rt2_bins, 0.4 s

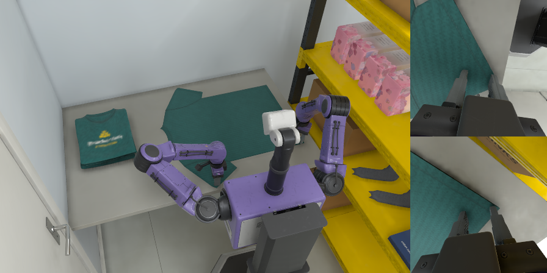R 494 -361 19, 0 0 -100, -68 -73 0, 42. L 356 122 19, 0 0 -100, -100 9 0, 41. Base. Camera -579 419 1423, 64 -17 -75, -25 -97 0

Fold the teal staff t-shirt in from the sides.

0 128 128 126 128 128 128 141 128 128 126 128 128 128 144 128 128 128
